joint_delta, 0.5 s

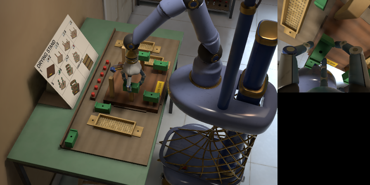R joints -43 16 -17 124 14 40 98, 378 183 147, -1 7 -100, 13 -99 -7, 62, tips 0 -39 146, 33 21 147, -33 20 147. Torso joints 528. Base. Camera -87 1312 1420, 24 -63 -74, -93 -36 0

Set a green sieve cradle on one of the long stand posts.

R492472493483480542521499t500500500i501498500m499498500 B500500500
